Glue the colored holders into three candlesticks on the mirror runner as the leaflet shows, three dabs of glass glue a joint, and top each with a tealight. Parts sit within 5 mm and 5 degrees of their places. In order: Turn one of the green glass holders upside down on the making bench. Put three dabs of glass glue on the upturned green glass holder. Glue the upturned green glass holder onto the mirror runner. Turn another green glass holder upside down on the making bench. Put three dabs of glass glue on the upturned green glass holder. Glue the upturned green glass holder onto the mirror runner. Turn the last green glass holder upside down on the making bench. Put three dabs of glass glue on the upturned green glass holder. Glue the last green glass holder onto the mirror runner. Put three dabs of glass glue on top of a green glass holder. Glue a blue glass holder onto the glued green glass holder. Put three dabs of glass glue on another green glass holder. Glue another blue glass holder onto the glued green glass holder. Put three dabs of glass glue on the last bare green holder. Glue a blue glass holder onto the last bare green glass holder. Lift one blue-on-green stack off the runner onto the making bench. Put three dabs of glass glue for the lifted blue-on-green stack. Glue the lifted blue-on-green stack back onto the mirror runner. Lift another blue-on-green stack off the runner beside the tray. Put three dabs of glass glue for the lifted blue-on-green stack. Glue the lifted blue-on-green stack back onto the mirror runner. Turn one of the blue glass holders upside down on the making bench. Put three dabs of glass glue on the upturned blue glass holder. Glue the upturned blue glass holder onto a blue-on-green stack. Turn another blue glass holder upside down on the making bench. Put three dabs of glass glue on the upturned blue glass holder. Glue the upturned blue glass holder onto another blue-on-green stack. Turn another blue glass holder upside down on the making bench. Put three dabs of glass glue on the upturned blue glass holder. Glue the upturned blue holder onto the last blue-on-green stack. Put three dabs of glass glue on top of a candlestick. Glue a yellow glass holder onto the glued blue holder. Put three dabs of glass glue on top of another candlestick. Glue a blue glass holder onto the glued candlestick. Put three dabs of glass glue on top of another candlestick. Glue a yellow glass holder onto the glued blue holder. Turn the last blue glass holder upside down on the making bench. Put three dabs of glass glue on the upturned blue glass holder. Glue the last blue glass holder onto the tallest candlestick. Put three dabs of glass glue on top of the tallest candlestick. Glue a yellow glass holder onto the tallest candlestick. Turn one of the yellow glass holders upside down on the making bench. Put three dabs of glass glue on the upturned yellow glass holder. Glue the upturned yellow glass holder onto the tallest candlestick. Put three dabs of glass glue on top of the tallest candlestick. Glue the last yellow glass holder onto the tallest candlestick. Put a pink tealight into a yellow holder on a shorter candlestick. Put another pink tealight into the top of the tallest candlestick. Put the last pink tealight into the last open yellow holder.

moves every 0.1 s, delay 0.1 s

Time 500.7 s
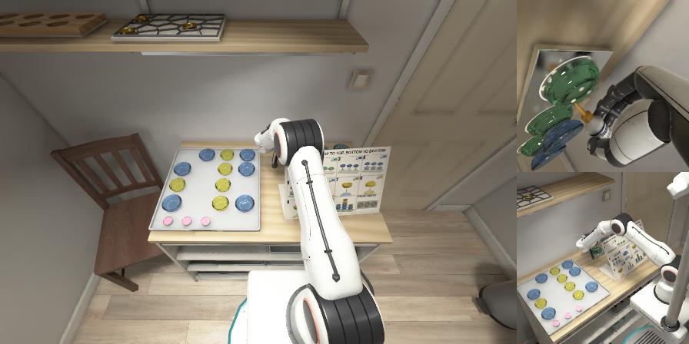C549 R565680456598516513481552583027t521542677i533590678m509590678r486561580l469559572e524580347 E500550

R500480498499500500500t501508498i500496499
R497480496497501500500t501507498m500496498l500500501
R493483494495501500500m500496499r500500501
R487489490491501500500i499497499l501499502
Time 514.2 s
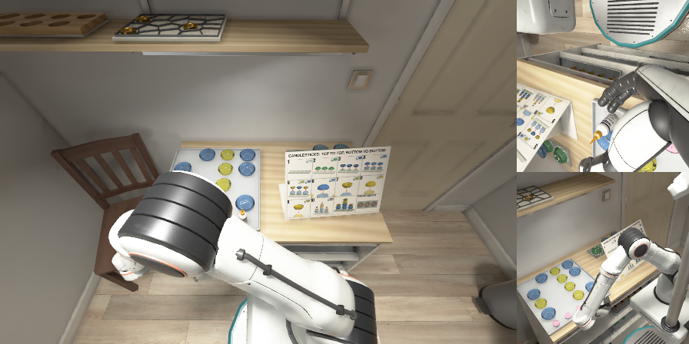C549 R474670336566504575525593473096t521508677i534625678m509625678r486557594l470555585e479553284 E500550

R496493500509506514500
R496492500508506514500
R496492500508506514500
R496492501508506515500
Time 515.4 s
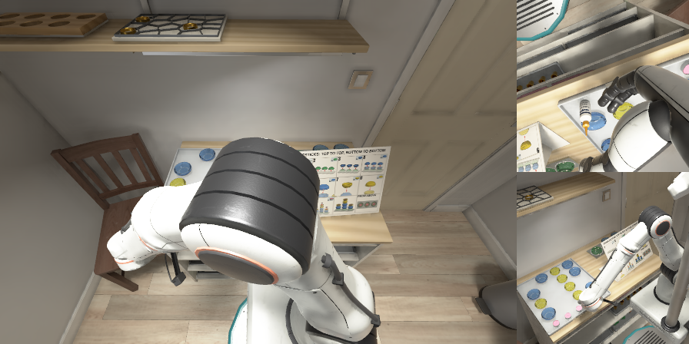C549 R469662337575529560457590510096t521508677i534625678m509625678r486557594l470555585e502536279 E500550

R500497501502503508500
R500498500501502505500
hold
R501499500
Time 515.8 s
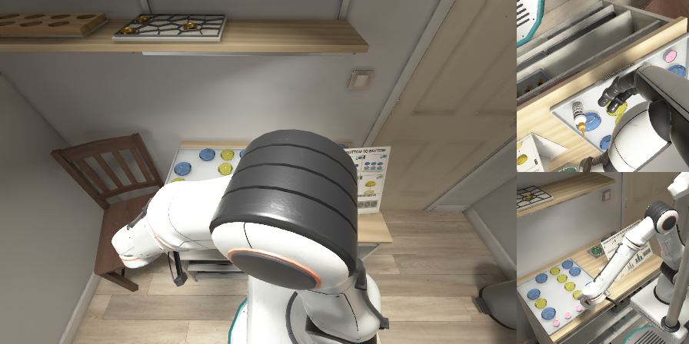C549 R468661337573537557446582516096t521508677i534625678m509625678r486557594l470555585e507534278 E500550

hold
hold
R501499500501500502500
R501498500501501505500
R501497500502503508500
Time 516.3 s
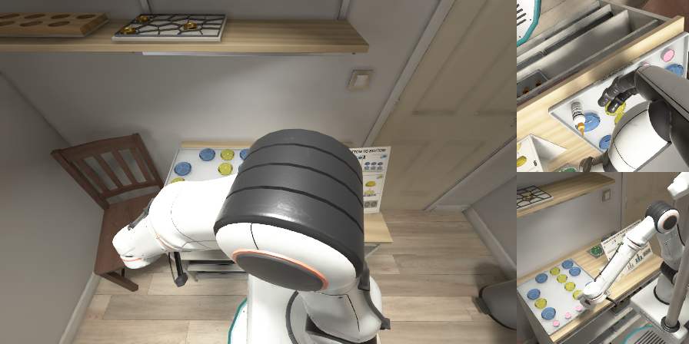C549 R468660337572538557444581517096t521508677i534625678m509625678r486557594l470555585e508534278 E500550

R501497500502505511500
R501497500503506514500
R501496501503507516500
R501496501503508516500
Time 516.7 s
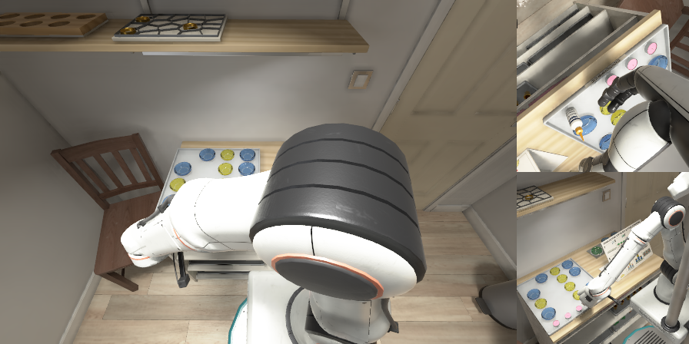C549 R468660337569549553432569525096t521508677i534625678m509625678r486557594l470555585e515531276 E500550

R501497500502509515500
R501498501501510514500
R502498502501510514500
R503499502501510514500
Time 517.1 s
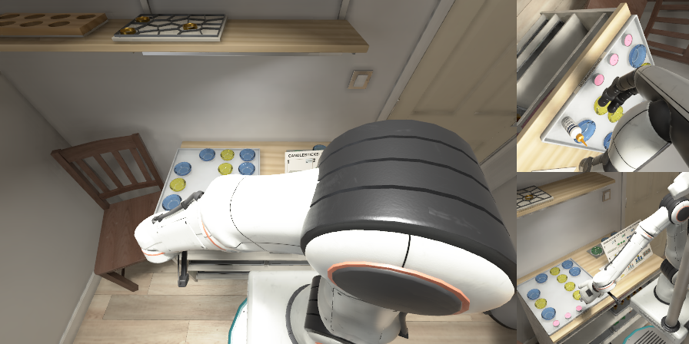C549 R468660337563563545423552537096t521508677i534625678m509625678r486557594l470555585e523529274 E500550

R503500503501511514500
R503500504501512512500
R502500504500512512500
R502500505500513512500
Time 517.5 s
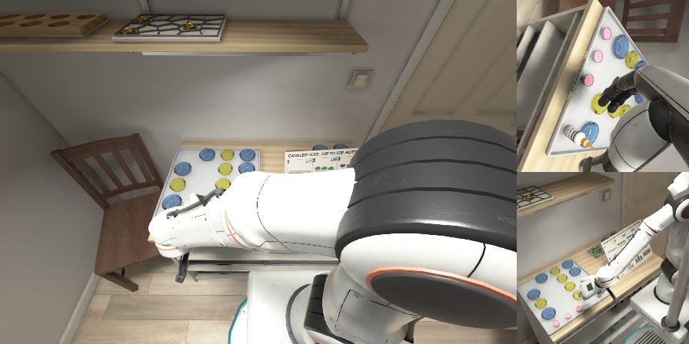C549 R468661338557575535422535552096t521508677i534625678m509625678r486557594l470555585e528528273 E500550

R503501506500513511500
R504502507500514510500
R504502508500515510500
R504502509501514509500
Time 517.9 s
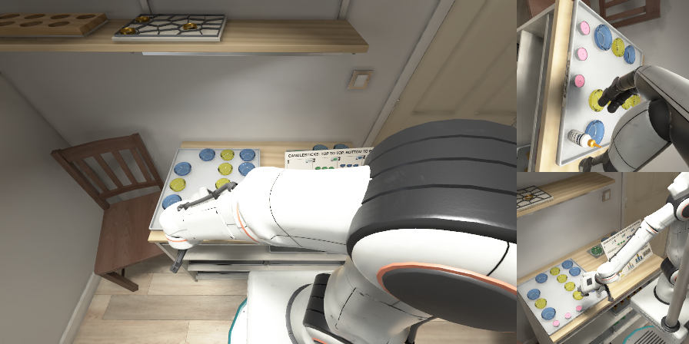C549 R469662340549584523430523567096t521508677i534625678m509625678r486557594l470555585e531528272 E500550

R504502510501515509500
R504502510500515508500
R505502512500515508500
R505502512501516508500
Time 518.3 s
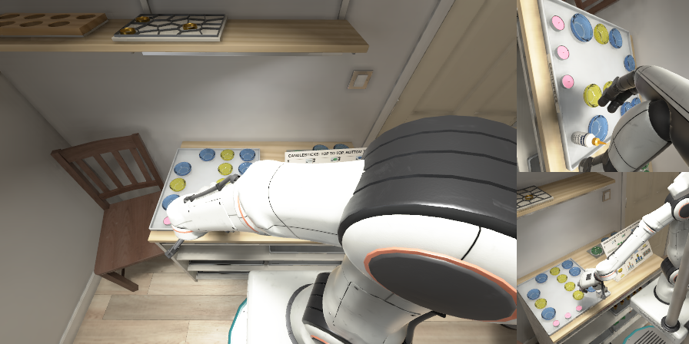C549 R470663344542590512445515582096t521508677i534625678m509625678r486557594l470555585e530528274 E500550

R506502513501516507500
R506502513501516507500
R506503513502516507500
R507503514502516507500
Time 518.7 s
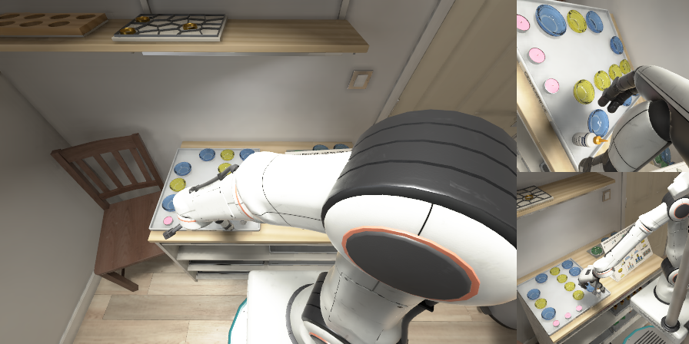C549 R471665349533594503465509593096t521508677i534625678m509625678r486557594l470555585e528528276 E500550

R507503514502515506500
R508504515502516506500
R508504516502516506500
R509503516502516505500
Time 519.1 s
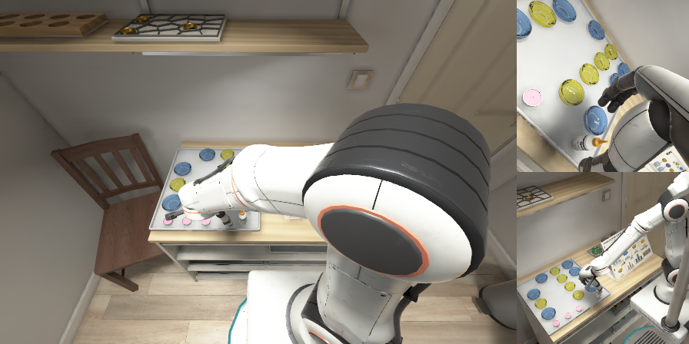C549 R474667355524597498489504599096t521508677i534625678m509625678r486557594l470555585e525529279 E500550

R509503516502516505500
R509504516502517505500
R510504517503517505500
R511504516503516505500
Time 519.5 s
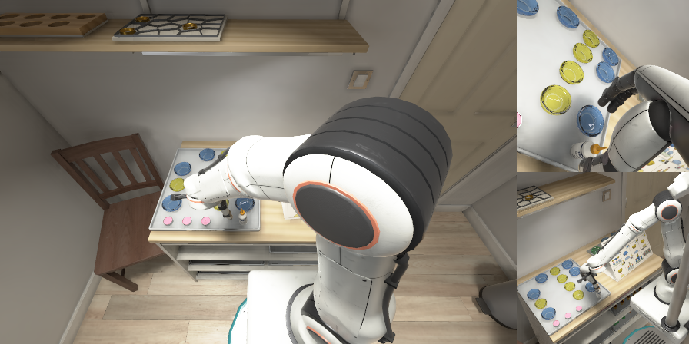C549 R477669362515599495514503599096t521508677i534625678m509625678r486557594l470555585e522530283 E500550

R512506516503516505500
R513506517504517504500
R513505517504517504500
R513505516504516504500
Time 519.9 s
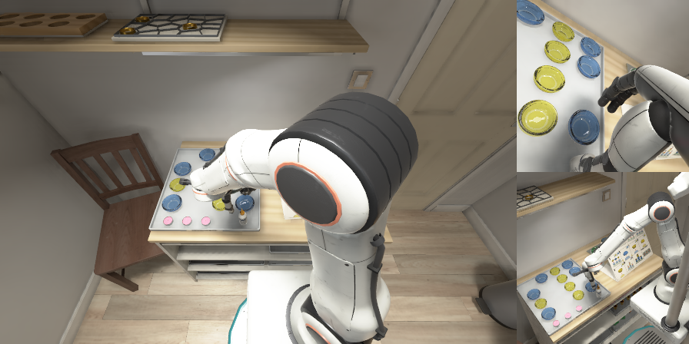C549 R481672370507600497539500592096t521508677i534625678m509625678r486557594l470555585e519532288 E500550

R513506515503515503500
R510509512503513503500
R506512509502509502500
R505516504501505501500
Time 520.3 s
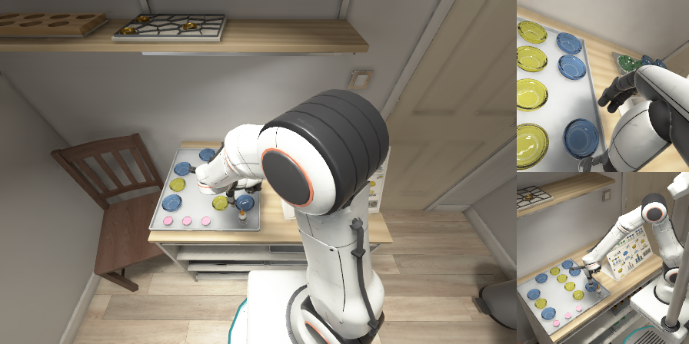C549 R485676376501600500557500582096t521508677i534625678m509625678r486557594l470555585e516534294 E500550

R503518501
R501518499501500500500
R500515499
R500510499
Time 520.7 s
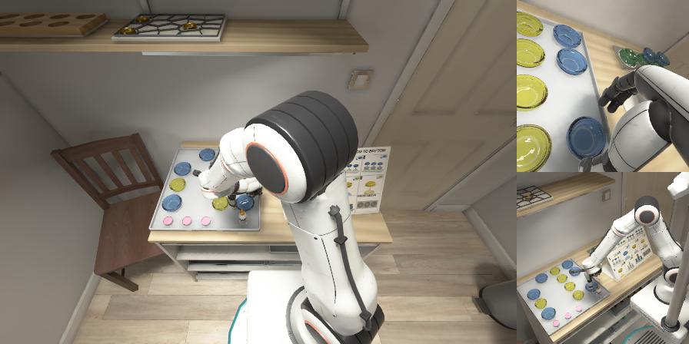C549 R486684377500600501560499580096t521508677i534625678m509625678r486557594l470555585e512538299 E500550

R501505499
R501502499
hold
hold
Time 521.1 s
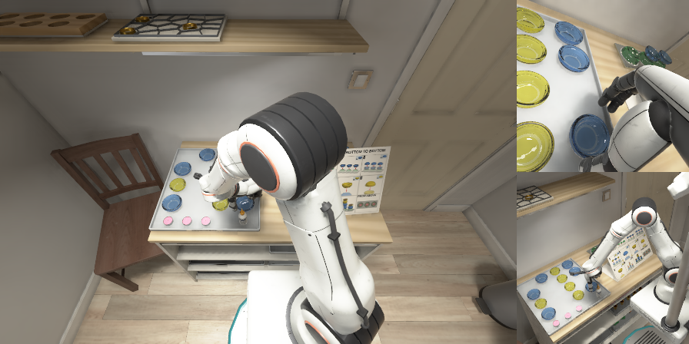C549 R486686377500600501560499580096t521508677i534625678m509625678r486557594l470555585e510539301 E500550

hold
R502502500
R503505499
R503509498
R502511498
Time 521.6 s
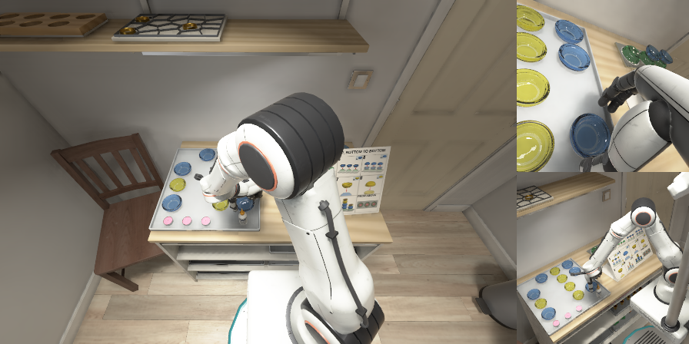C549 R486688377500600501560499580096t521508677i534625678m509625678r486557594l470555585e510540302 E500550

R501511498
R501510499
R501509499
R501507499500501500500
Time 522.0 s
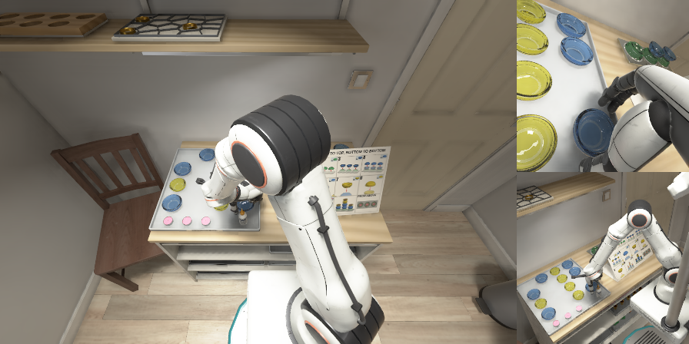C549 R486693376500600501560499580096t521508677i534625678m509625678r486557594l470555585e507542304 E500550

R501504499
R501502500
hold
hold
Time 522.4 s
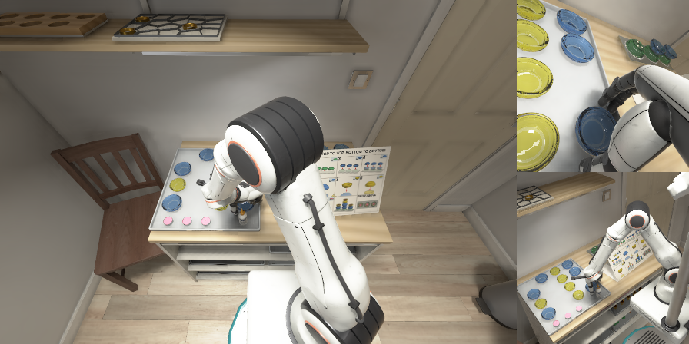C549 R486695376500600501561499580096t521508677i534625678m509625678r486557594l470555585e506543306 E500550

R501499499
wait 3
Rt500505500i500494500m500495500
hold
Rt500505500i500494500m500495500
Rt500504500i500494500m500495500
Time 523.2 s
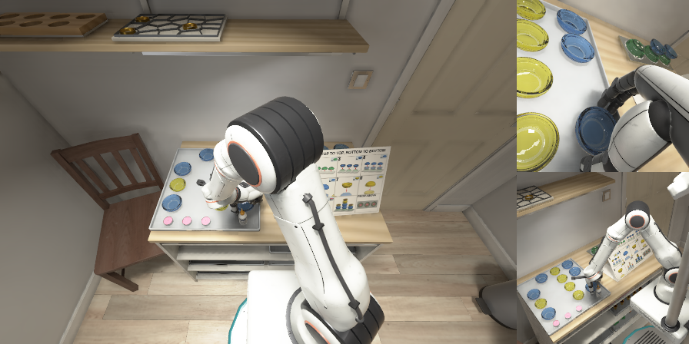C549 R486695376500600501561499580087t521512677i534620678m509621678r486557594l470555585e506543306 E500550

Rt500504500i500495500m500495500
Rt500504500i500499500m500495500
Rt500499500m500495500
Rt500504500i499497500m500498499r500500499l500500499
Rt500509500i499495500m500497499r500500496l501501497
Rt500514499i499494500m500495499l501501496
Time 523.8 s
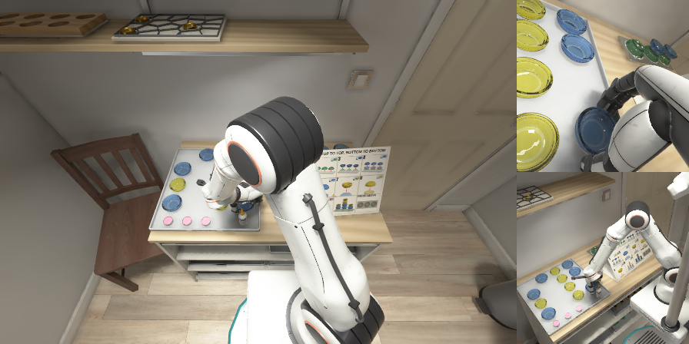C549 R486695376500600501561499580082t521513677i534617678m509616678r486557594l470555585e506543306 E500550

Rr500500496l501501496
Rt501513499i500493500m500493499r500500496l501501496
Rr500501496
Rr500501496l500501497
